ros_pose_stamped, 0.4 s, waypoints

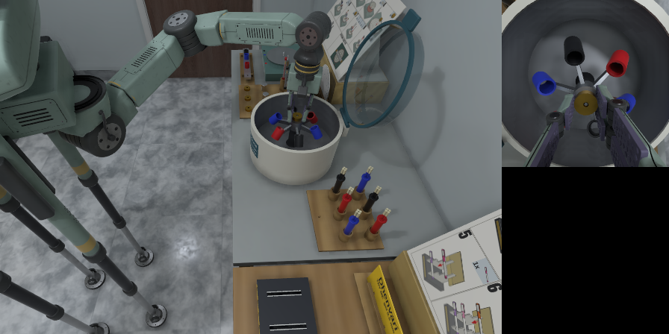R 765 -57 169, -2 -1 -100, -82 57 1, 27. Base. Camera 373 -624 732, 25 59 -77, 92 -38 1
pose: {position: {x: 0.7648, y: -0.0565, z: 0.1693}, orientation: {x: 0.464, y: -0.886, z: -0.001, w: 0.011}}
gripper: {position: 0.0271}
base: {forward: 0.0000, left: 0.0000, turn_left: 0.000}

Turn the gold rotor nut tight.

pose: {position: {x: 0.7648, y: -0.0567, z: 0.1707}, orientation: {x: 0.180, y: -0.984, z: 0.001, w: 0.011}}
gripper: {position: 0.0174}
